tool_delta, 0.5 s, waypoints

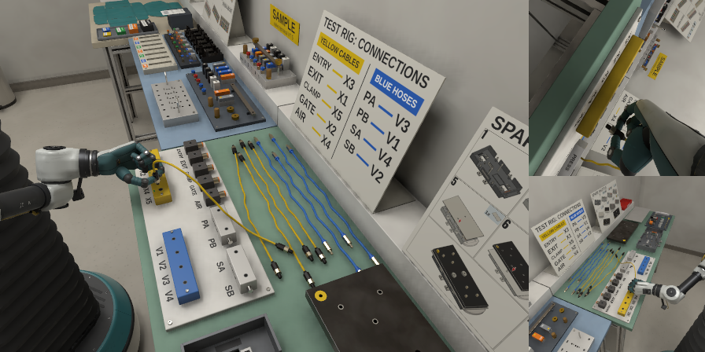R -245 552 658, 90 22 -37, 37 4 93, 2, tips 19 35 106, 19 58 108, 7 45 62, -10 43 56, -22 42 51. Base. Camera 1480, 0 64 77, 100 0 0

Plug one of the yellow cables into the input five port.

R512500507499503499498t501509496i501492496m500500499r500501499l500500500 B500500500
